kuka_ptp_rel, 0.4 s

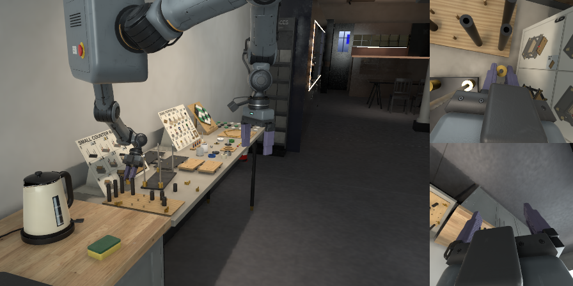R joints -44 118 20 130 -57 -1 145, 335 -364 396, 0 0 -100, 0 -100 0, 94. L joints 6 13 48 45 -58 -94 -136, 208 441 47, -45 -34 -83, -60 80 0, 22. Torso joints 785. Base. Camera -364 -1148 690, 55 79 -26, 83 -56 2

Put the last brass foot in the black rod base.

R: PTP_REL {A1 0.00, A2 -0.01, A3 -0.01, A4 0.05, A5 0.00, A6 -0.02, A7 0.03}
L: PTP_REL {A1 5.76, A2 -7.05, A3 15.93, A4 16.12, A5 -6.69, A6 -12.02, A7 6.23}
L: GRIP(0.0)
